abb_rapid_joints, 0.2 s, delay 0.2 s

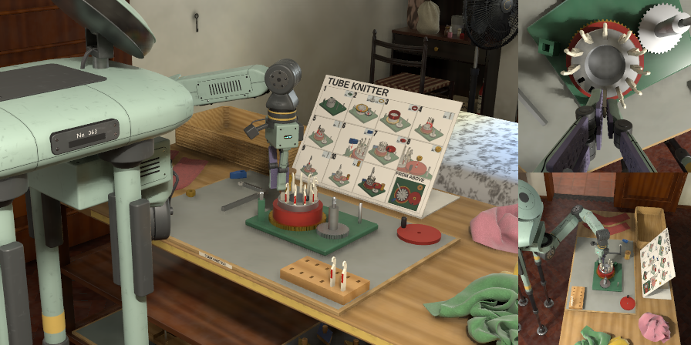R joints -58 107 66 116 64 103 146, 613 -23 126, 0 0 -100, -49 -87 0, 4. Torso joints 580. Base. Camera -648 -1124 763, 69 64 -34, 68 -73 1
MoveAbsJ [-58.4,106.5,66.0,115.7,64.0,103.5,145.8], vmax, fine, tool0;
g_MoveTo 3.9;
Set_torso [580.0];
Set_base [0.0,0.0,0.0];

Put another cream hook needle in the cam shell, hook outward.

MoveAbsJ [-58.7,105.4,67.1,117.2,65.4,102.4,145.7], vmax, fine, tool0;
g_MoveTo 18.9;
Set_base [-0.1,0.1,0.0];
